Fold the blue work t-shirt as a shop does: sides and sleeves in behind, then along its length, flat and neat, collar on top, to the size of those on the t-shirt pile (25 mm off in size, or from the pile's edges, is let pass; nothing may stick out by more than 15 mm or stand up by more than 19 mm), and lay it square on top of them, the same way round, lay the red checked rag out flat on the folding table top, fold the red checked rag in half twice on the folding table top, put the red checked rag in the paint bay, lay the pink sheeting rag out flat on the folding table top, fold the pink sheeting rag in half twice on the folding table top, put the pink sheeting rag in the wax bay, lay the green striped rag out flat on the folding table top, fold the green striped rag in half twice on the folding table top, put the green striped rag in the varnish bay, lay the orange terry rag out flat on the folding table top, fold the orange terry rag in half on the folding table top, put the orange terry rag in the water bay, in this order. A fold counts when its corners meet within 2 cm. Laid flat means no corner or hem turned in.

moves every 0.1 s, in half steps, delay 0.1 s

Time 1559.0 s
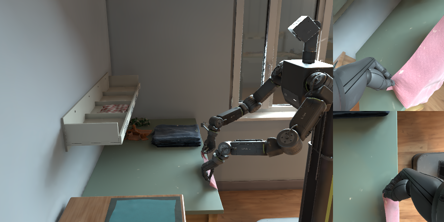C518 R551701663436545438532589532000t510535605i516538604m503539606r489538602l477540592e638641712 L549702587506600499598494481000t513466605i517458605m503460606r489462603l476461592e633636548

hold
hold
hold
hold
hold
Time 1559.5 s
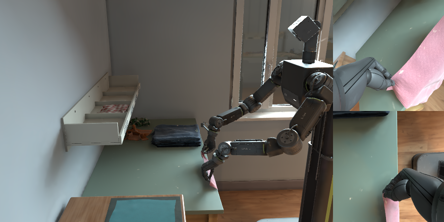C518 R551701663436545438532589532000t510535605i516538604m503539606r489538602l477540592e638641712 L549702587506600499598494481000t513466605i517458605m503460606r489462603l476461592e633636548

hold
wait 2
B501500500
B506500500
B514499500
B523499500
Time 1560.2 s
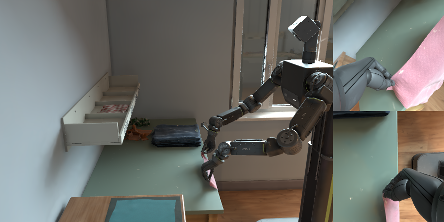C518 R550701663436545438531590532000t510535605i516538604m503539606r489538602l477540592e636641712 L548702587505600499598495481000t513466605i517458605m503460606r489462603l476461592e631636548

R496502500 L496502500 B531499500
B538499500
B544498501
B549498501
B553498500
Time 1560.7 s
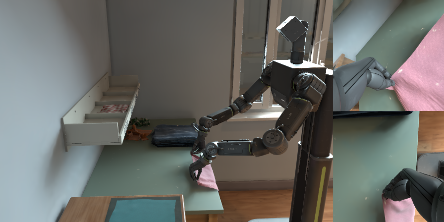C518 R531701663436545438532589532000t510535605i516538604m503539606r489538602l477540592e614641712 L529702587506600499598494482000t513466605i517458605m503460606r489462603l476461592e610635548

B555498500
B556498501
B556498501
B555498500
B552498500
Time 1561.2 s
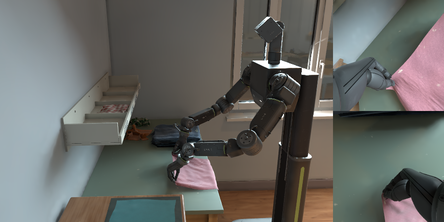C518 R501701663436545438532589532000t510535605i516538604m503539606r489538602l477540592e585641712 L499702587506600499598494482000t513466605i517458605m503460606r489462603l476461592e581635548

B547498500
B541498501
B535498501
B528499500
B519499500
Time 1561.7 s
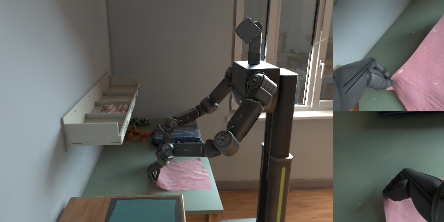C518 R477701663436545438532589532000t510535605i516538604m503539606r489538602l477540592e564641713 L476702587506600499598494482000t513466605i517458605m503460606r489462603l476461592e560636548

B511500500
hold
hold
hold
hold
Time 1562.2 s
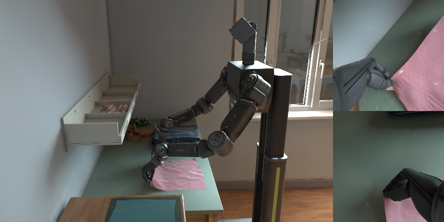C518 R475701663436545438531589532000t510535605i516538604m503539606r489538602l477540592e562641713 L473702587506600499598494482000t513466605i517458605m503460606r489462603l476461592e557636548

hold
R497502501 L497502501
R499502502 L497504501
R497504501501500498500 L496508500
R495506502 L492512498
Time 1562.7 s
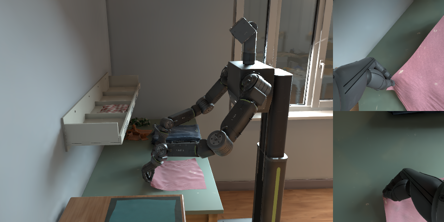C518 R474701664436545438532589532000t510535605i516538604m503539606r489538602l477540592e561641712 L472703587506600499598494482000t513466605i517458605m503460606r489462603l476461592e557636549

R490510502504500497500 L487516500
R488512503 L485520500
R487514505504502495500 L482522500
R487514505 L482520500
R487514505504500495500 L483518499
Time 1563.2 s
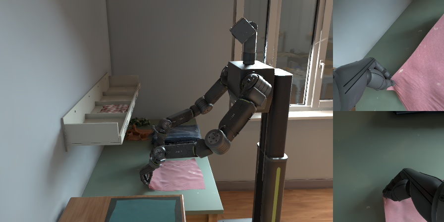C518 R472704664437547439534588533000t510535605i516538604m503539606r489538602l477540592e558640709 L469707587506600499598494482000t513466605i517458605m503460606r489462603l476461592e554635554

R489512506504500497500 L487516499
R491510505 L490514498
R495506502503502499500 L494510499
hold
hold
